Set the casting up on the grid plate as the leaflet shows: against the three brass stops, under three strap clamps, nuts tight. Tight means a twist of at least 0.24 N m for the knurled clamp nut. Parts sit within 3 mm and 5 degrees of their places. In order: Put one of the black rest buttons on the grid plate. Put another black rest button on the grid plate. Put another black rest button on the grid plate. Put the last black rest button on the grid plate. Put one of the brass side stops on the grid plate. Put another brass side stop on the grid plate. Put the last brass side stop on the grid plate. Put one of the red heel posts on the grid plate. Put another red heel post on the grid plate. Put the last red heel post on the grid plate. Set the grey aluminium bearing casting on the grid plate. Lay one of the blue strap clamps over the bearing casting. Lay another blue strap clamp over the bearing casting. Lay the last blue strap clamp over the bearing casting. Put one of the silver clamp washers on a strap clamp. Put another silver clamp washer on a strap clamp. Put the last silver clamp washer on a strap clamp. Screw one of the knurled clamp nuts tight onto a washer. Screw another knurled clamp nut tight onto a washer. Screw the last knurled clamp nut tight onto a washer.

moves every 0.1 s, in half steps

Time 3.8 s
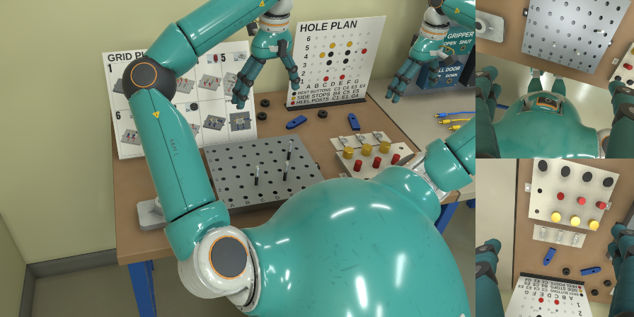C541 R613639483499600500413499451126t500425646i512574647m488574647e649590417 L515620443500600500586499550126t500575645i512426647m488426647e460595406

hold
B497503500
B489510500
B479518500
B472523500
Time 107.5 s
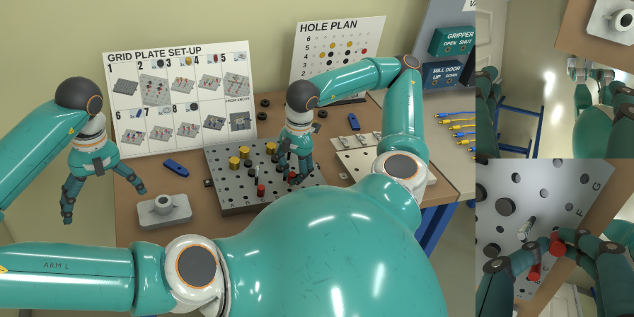C541 R534680441501600500571499429010t500486645i512512646m488515646e601624476 L434652389500600500587500550126t500575645i512426647m488426647e406616324

R500518498
hold
hold
hold
R500504502
R500510502
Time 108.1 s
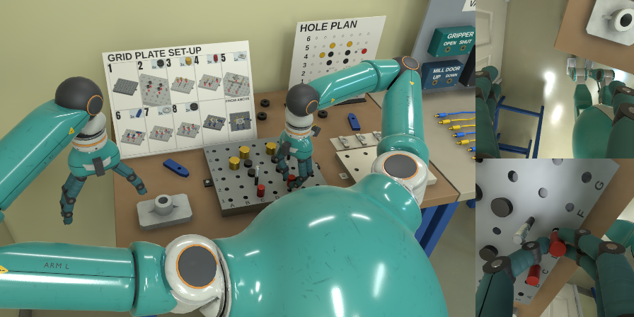C541 R534682440500600500571500429010t500486645i512512646m488515646e600626476 L434652389500600500587500550126t500575645i512426647m488426647e406616324

R500512500
R500512500
hold
hold
hold
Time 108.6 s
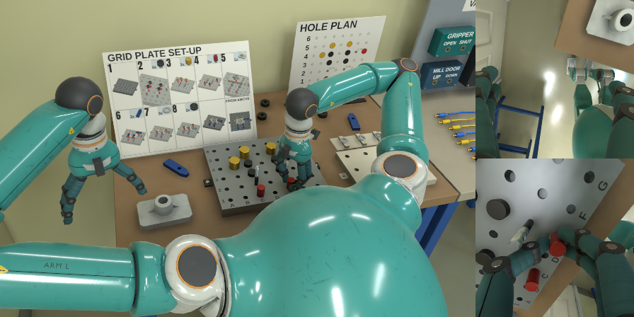C541 R534684440500600500571500429010t500486645i512512646m488515646e600627477 L434652389500600500587500550126t500575645i512426647m488426647e406616324

R500506500
R500514500
R500514500
R500510500
hold
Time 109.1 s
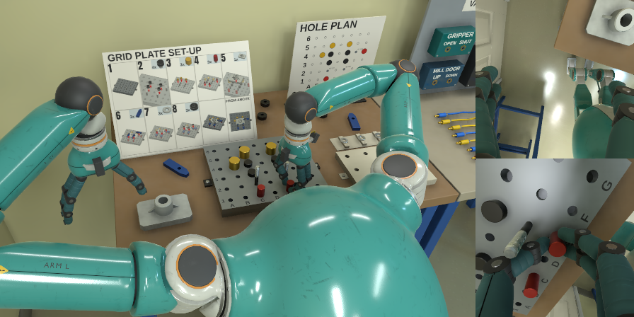C541 R534687441500600500571500429009t500486645i512512646m488515646e600628477 L434652389500600500587500550126t500575645i512426647m488426647e406616324

R500502500
Ri500494498m500491497
hold
Rt500508497i500495499m500493498
Rt500503499i500498499m500498499
R500500500500502500500t500499500i500501500m500501500
Rt500498500i500502500m500502500
Rt500497500i500503500m500503500
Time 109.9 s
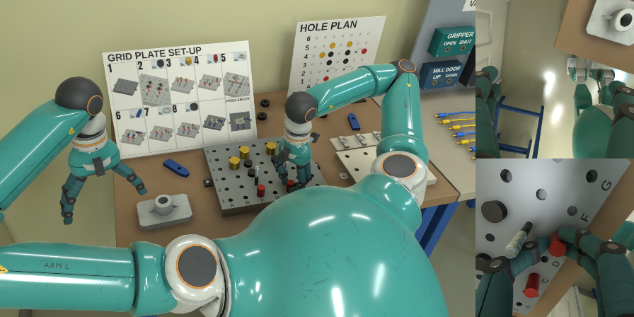C541 R534687441500600500570500429013t500485646i512513646m488516646e600628477 L434652389500600500587500550126t500575645i512426647m488426647e406616324

Rt500496500i500504500m500504500
R500496500t500491500i500511500m500509500
R500480500500498500500m500507500
R500458500i500507500m500504500
R508432504
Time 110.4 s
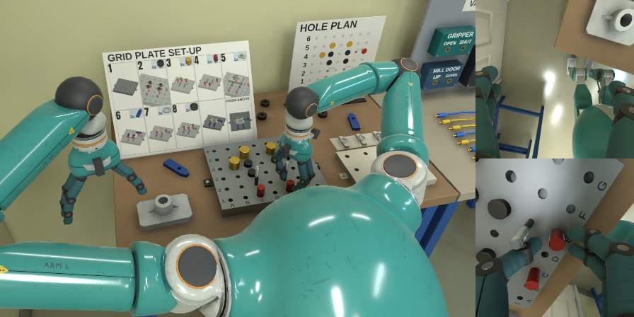C541 R534682441500600500571500429031t500476646i512523646m488524646e600626476 L434652389500600500587500550126t500575645i512426647m488426647e406616324

R522416508e532458479
R546422519e565462467
R569436529
R587458534
R595476538
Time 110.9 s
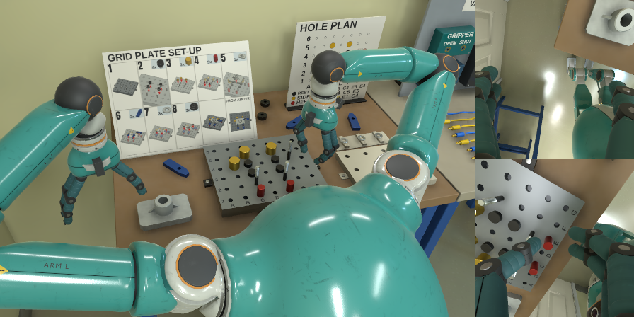C541 R549664447500600500571500429032t500475646i512524646m488524646e621619466 L434652389500600500587500550126t500575645i512426647m488426647e406616324

R599490540
R599496540
R599500540
R599500540500500500500
R599500540e558504403
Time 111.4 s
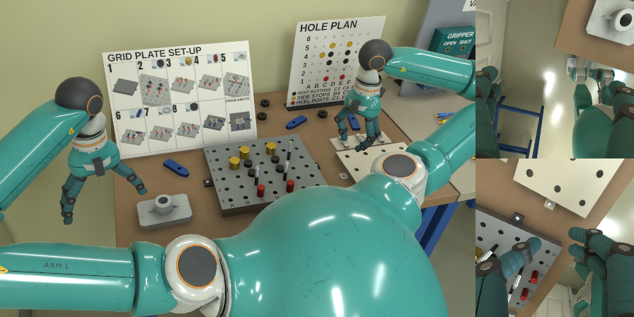C541 R576662458499600500571500429032t500475646i512524646m488524646e647619439 L434652389500600500587500550126t500575645i512426647m488426647e406616324

R599500540
R597504540
R597512540
R593526540
R587542536e511506456
